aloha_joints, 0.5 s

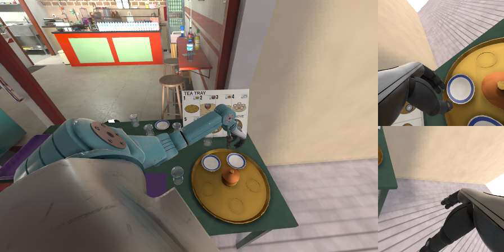R joints 3 31 -3 137 23 -95 24, 383 -277 211, 0 0 -100, 100 0 0, 96, tips 15 -12 123, 21 106 124, 4 106 125. L joints 33 26 -16 82 38 -77 -14, 535 285 128, -12 6 -99, -90 41 13, 29, tips 15 -25 124, 21 -69 125, 3 -70 125. Torso joints 429. Base. Head 52 42. Camera 84 66 673, 46 59 -67, 79 -62 0
[0.567, 0.461, -0.279, 1.440, 0.666, -1.339, -0.236, 0.30, 0.015, -0.025, 0.124, 0.021, -0.069, 0.125, 0.003, -0.070, 0.125, 0.060, 0.549, -0.048, 2.390, 0.404, -1.654, 0.423, 1.00, 0.015, -0.012, 0.123, 0.021, 0.106, 0.124, 0.004, 0.106, 0.125, 0.429, 0.000, 0.000, 0.000, 0.908, 0.733]

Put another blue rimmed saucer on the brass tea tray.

[0.304, 0.659, -0.074, 1.675, 0.789, -1.363, -0.189, 0.31, 0.015, -0.025, 0.124, 0.021, -0.069, 0.125, 0.005, -0.068, 0.125, 0.061, 0.549, -0.049, 2.390, 0.403, -1.655, 0.423, 1.00, 0.015, -0.012, 0.123, 0.021, 0.106, 0.124, 0.004, 0.106, 0.125, 0.429, 0.000, 0.000, 0.000, 0.907, 0.733]
